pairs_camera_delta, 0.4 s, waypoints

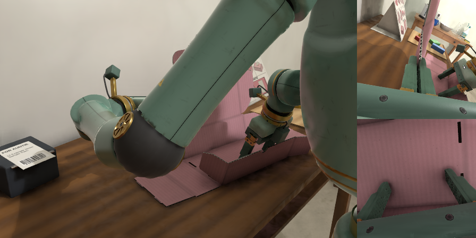R 194 88 952, -24 76 60, 75 -26 61, 89. L -33 -42 896, 65 -19 74, 76 4 -65, 2. Base. Camera 463, 0 -92 -38

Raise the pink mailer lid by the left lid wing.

R: position x=+1 y=+12 z=+4 rotation rx=-0.7 ry=+0.8 rz=-0.3 | L: position x=+6 y=+2 z=-9 rotation rx=+2.4 ry=+0.9 rz=+4.4 grip=-2 | base forward=+0 left=+0 turn_left=+0.0
